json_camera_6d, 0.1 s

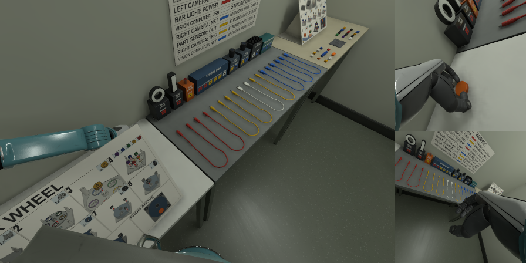R 507 -35 378, 0 61 79, -21 -77 60, 34, tips 15 22 125, 24 72 125, 6 71 125. L -282 56 736, 0 61 79, -2 79 -61, 18, tips 17 -23 107, 17 -68 108, 6 -44 70. Base. Head 10 52. Camera 620, 0 -61 -79
{"right": {"position": [0.507, -0.035, 0.378], "rotation": [-0.977, 0.168, -0.134, -0.215, -0.772, 0.598], "gripper": 0.034, "thumb": [0.015, 0.022, 0.125], "index": [0.024, 0.072, 0.125], "middle": [0.006, 0.071, 0.125]}, "left": {"position": [-0.282, 0.056, 0.736], "rotation": [1.000, 0.016, -0.008, -0.017, 0.789, -0.614], "gripper": 0.018, "thumb": [0.017, -0.023, 0.107], "index": [0.017, -0.068, 0.108], "middle": [0.006, -0.044, 0.070]}, "base": [0.000, 0.000, 0.000], "head": [0.181, 0.909]}

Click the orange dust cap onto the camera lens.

{"right": {"position": [0.507, -0.035, 0.378], "rotation": [-0.977, 0.168, -0.133, -0.215, -0.773, 0.598], "gripper": 0.035, "thumb": [0.015, 0.022, 0.124], "index": [0.024, 0.072, 0.125], "middle": [0.006, 0.071, 0.125]}, "left": {"position": [-0.280, 0.041, 0.717], "rotation": [0.999, 0.044, -0.029, -0.052, 0.788, -0.613], "gripper": 0.003, "thumb": [0.017, -0.029, 0.105], "index": [0.018, -0.060, 0.106], "middle": [0.006, -0.044, 0.067]}, "base": [0.000, 0.000, 0.000], "head": [0.180, 0.909]}
